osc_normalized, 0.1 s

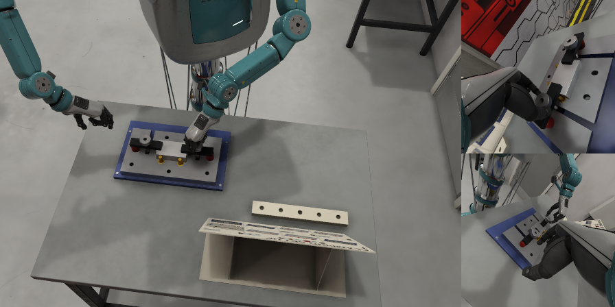R 211 -458 182, 0 0 -100, 40 92 0, 41, tips 15 8 124, 15 85 125, 6 43 74. L 357 -196 105, 0 0 -100, -43 90 0, 19, tips 18 -22 124, 16 -66 125, 6 -45 63. Base. Camera 1033 -456 1180, -47 27 -84, 44 90 4

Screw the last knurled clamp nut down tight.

[0.000, 0.000, 0.000, 0.000, 0.000, 0.000, 0.14, 0.000, 0.000, 0.000, 0.000, 0.000, 0.000, 0.000, 0.000, 0.000, 0.000, 0.000, 0.000, 0.000, 0.001, -0.018, 0.93, 0.000, 0.000, 0.000, 0.000, 0.000, 0.000, 0.000, 0.000, 0.000, 0.000, 0.000, 0.000]
